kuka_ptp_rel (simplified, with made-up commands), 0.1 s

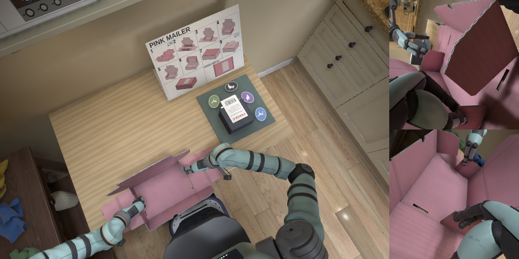R joints 23 44 -38 117 84 -78 -1, 352 -114 922, 0 0 -100, 26 96 0, 81, tips 13 -11 103, 18 87 104, 3 87 106. L joints 85 64 -130 127 -22 -29 78, 352 167 918, 47 1 -88, -4 100 0, 0, tips 12 -33 104, 14 -42 105, 5 -38 53. Torso joints 350. Base. Camera 262 -54 1940, 24 -12 -96, -45 -89 0

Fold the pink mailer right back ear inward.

R: SET_index({index_x 0.1, index_y -2.6, index_z 1.4})
L: PTP_REL {A1 0.19, A2 0.09, A3 -0.08, A4 0.16, A5 0.15, A6 0.00, A7 -0.08}
